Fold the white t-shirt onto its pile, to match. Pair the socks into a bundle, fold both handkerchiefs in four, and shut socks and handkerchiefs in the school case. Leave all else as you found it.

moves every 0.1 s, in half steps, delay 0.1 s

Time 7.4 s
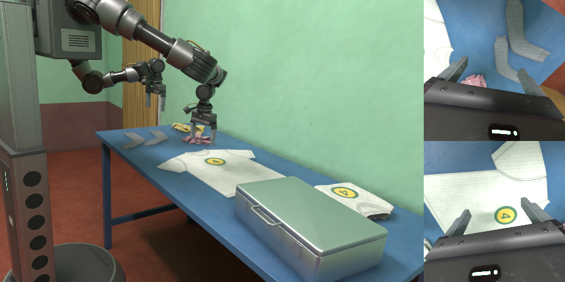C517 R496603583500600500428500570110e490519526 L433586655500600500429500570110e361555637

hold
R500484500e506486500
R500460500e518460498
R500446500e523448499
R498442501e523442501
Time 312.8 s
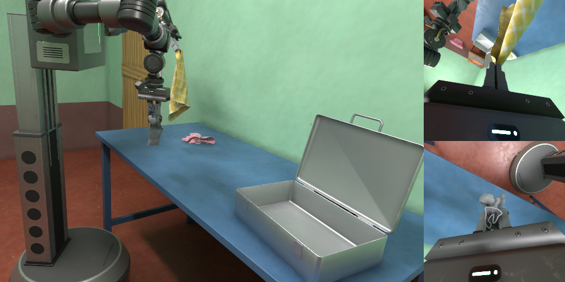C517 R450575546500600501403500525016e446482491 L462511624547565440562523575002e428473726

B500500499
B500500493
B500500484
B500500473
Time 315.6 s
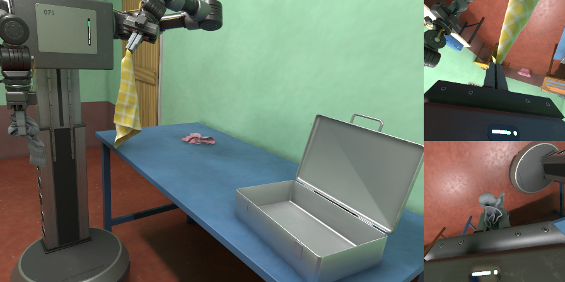C517 R364575480501600500463501593014e317482450 L434511516479565427597523493002e496473604

R504504492 B530500500
B538500500
L503502495 B546500499
B553500499
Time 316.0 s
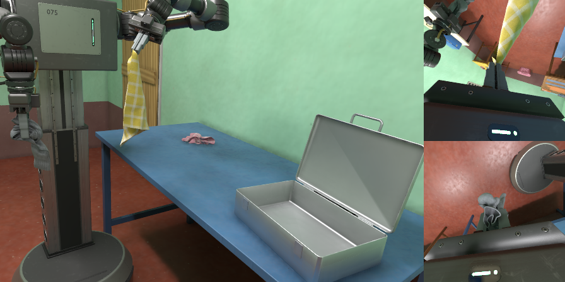C517 R371575471501600500463501593014e324482441 L441511507479565427597523493002e504473594

B557500499
B561500499
B565500499
B568500499
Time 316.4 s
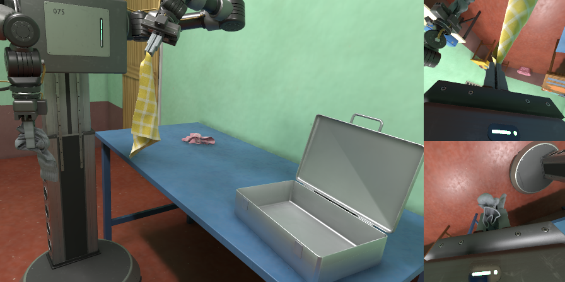C517 R386575451501600500463500593014e339482421 L456511487479565427597524493002e519472574

B570500499
B570500499
B569500499
B567500499
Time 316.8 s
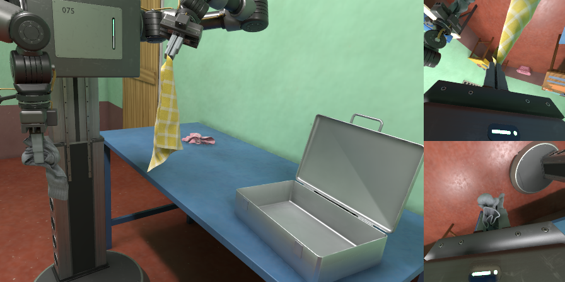C517 R404575427501600500464500593014e357482397 L474511463479565427597524492002e537472550

B564500499
B560500499
B555500499
B549500499
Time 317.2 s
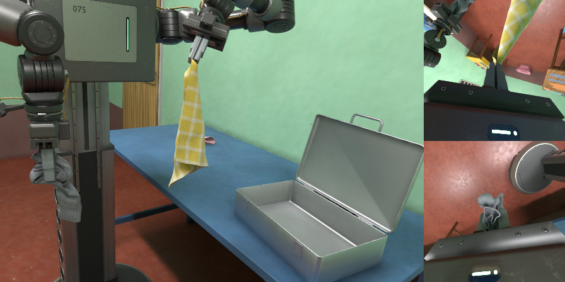C517 R421575404501600500464500593014e373482375 L491511440478565427597524492002e554472528

B541500499
B534500500
B527500500
B518500500
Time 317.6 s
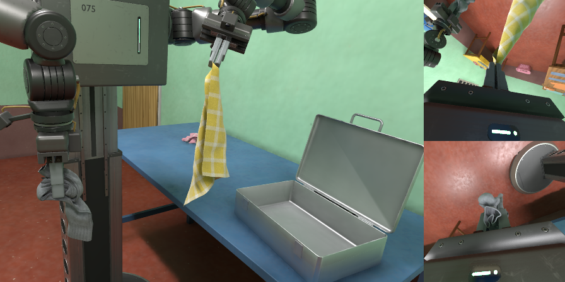C517 R432576389501600500464500593014e384482360 L502511425478565427597524492002e565473513

B509500500
B503500502
B500500507
B499500514
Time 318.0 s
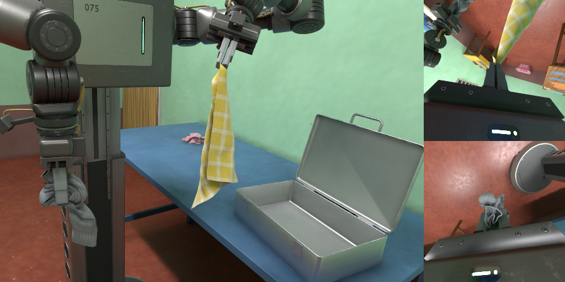C517 R435576385501600500464500593014e387482356 L505511421478565427597524492002e568473508

B499500522
L504502501500498500500 B500500529
B500500536
R503500501 B500500542
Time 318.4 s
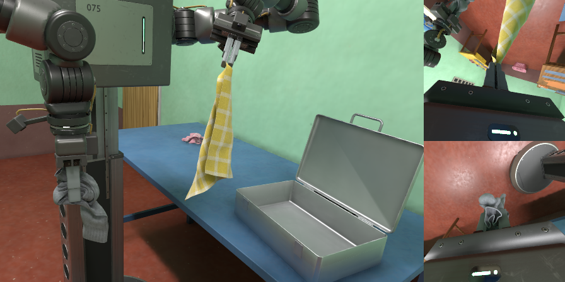C517 R441575387501600500458500591014e396482355 L510511427483565426597523499002e568472518

B500500548
L499498504 B500500553
B500500559
B500500564
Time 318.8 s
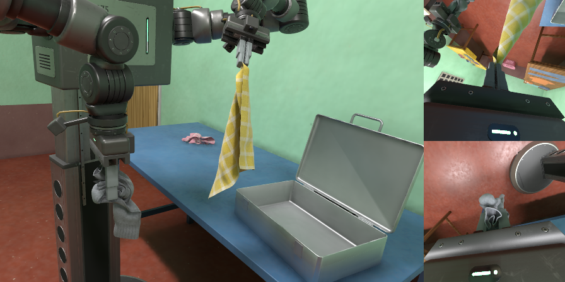C517 R458575392501600500446500584014e417482354 L519511441494565424596523513002e564472539

R503500501498500501497 B500500568
B500500573
R501498502500498500497 L501498502 B500500576
B500500578
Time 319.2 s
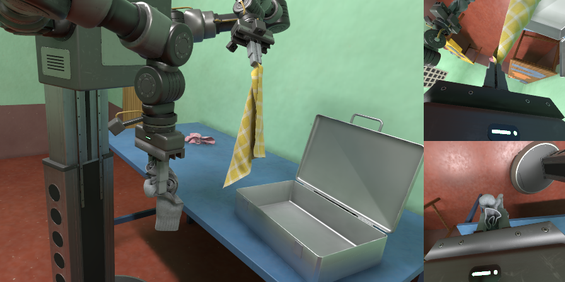C517 R483576405501600500428501569014e457482360 L531511467512565425591523535002e549472577

R498498501500500500497 B500500580
R498500501 L498500501 B500500582
R498500501500500500497 B500500584
B500500585
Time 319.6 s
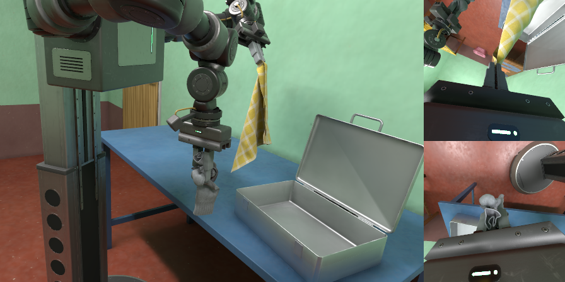C517 R502575422501600500415500552014e482482370 L536511493527565429582523553002e534472601

R500498500500498500497 B500500585
B500500583
R498500501500500500497 B500500582
B500500581
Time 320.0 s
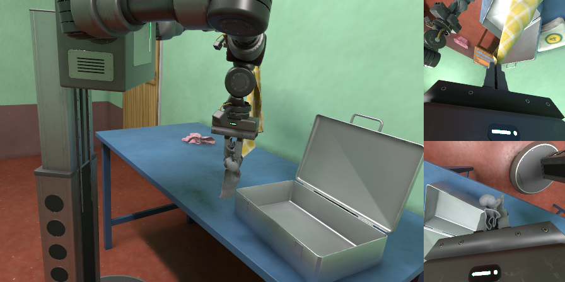C517 R520575447500600500404500529014e513482392 L535511524544565438565524572002e505472628

R499500498500500500497 B500500579
B500500575
R500498500500500500497 B500500572
B500500567
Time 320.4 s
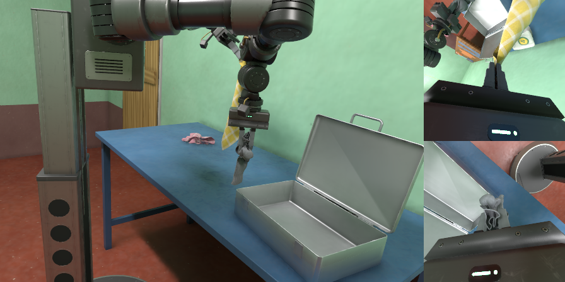C517 R531575477500600500400500503014e541482425 L525511555559565452544524587002e465472649

R497500499500500500497 B500500562
B500500558
R499500498502500499497 B500500552
B500500546
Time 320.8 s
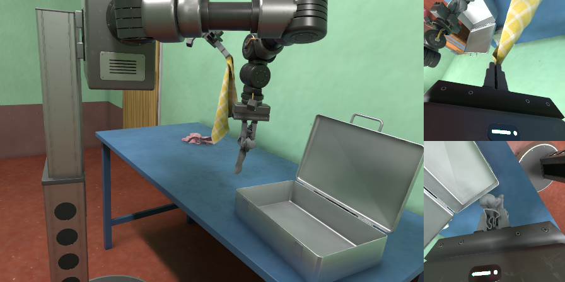C517 R533575498500600500401500485014e553482448 L514511575567565464528524593002e439472655

R501500497500500500497 B500500540
L501500497 B500500533
R499500498 L501500497 B500500526
B500500519
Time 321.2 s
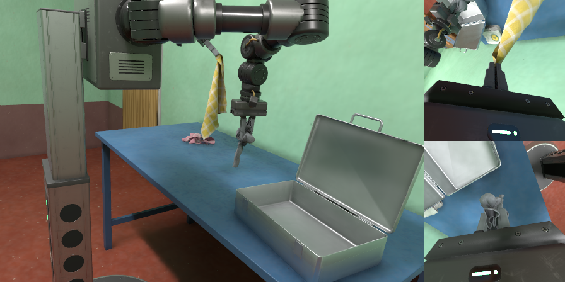C517 R533575511500600501403500475013e557482460 L506511585570565471518524596002e426472657

R501500497500498500497 B500500512
L501498497 B500500505
R501500497500500500500
R499500498
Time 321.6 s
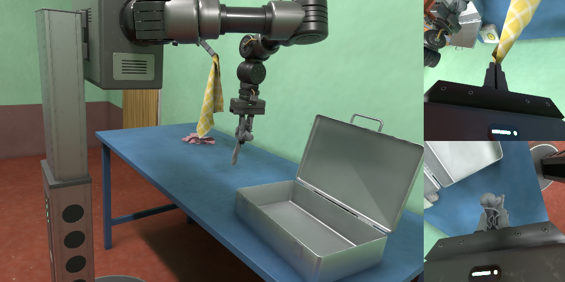C517 R533575515500600500405500470013e559482466 L502511588571565474514524596002e420472657

hold
hold
hold
hold
